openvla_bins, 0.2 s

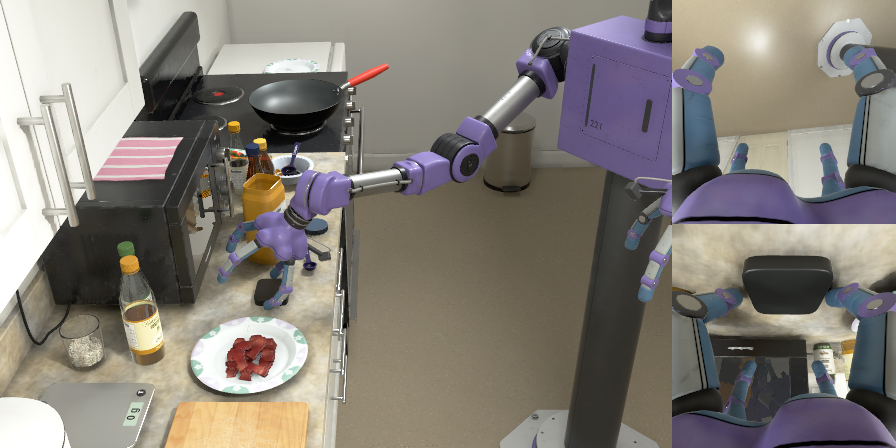R -196 116 1741, -58 69 44, -61 0 -80, 150, tips 0 -85 179, 85 0 179, 0 85 179, -85 0 179. L 594 76 1285, 4 86 51, -56 -40 72, 195, tips 0 110 179, 110 0 179, 0 -110 179, -110 0 179. Camera 1036, -4 -86 -51

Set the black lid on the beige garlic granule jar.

130 129 128 128 128 128 165 128 136 128 119 128 128 128 120 128 136 128 128 128 128 128 128 128 128 255 128 128 128 128 128 128 128 128 128 128 128 128
